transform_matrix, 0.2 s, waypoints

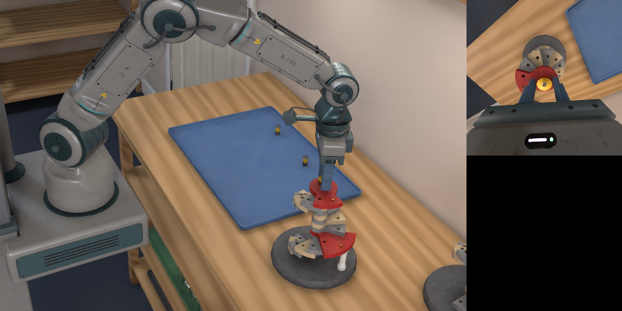R 514 -276 232, 0 0 -100, 47 88 0, 35. Base. Camera -186 -1152 1024, 40 73 -56, 89 -46 3
matrix: -0.884 0.468 0.004 0.514 0.468 0.884 -0.003 -0.276 -0.005 -0.001 -1.000 0.232; gripper: 0.035
base: 0.000 0.000 0.000

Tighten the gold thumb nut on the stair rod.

matrix: -1.000 0.025 0.005 0.515 0.025 1.000 0.000 -0.276 -0.005 0.000 -1.000 0.232
